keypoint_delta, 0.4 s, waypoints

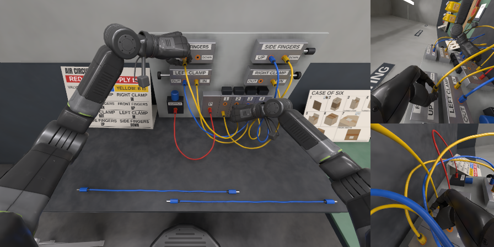R 245 535 515, 10 73 67, -98 17 -4, 3, tips 12 34 124, 16 58 126, 7 45 63, -10 43 56, -22 42 51. L -3 254 516, 25 70 67, -94 34 0, 3, tips 15 -34 124, 16 -58 126, 6 -45 63, -10 -43 56, -22 -42 51. Base. Head 0 48. Camera 619, 0 75 67, 100 0 0

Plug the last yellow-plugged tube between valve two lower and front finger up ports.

R500504507494492507503491508t501513496i502487496r500500500l500500500 L498495516506503495497506495t502487496i502513496m500500500r500500500l500500500 B500500500
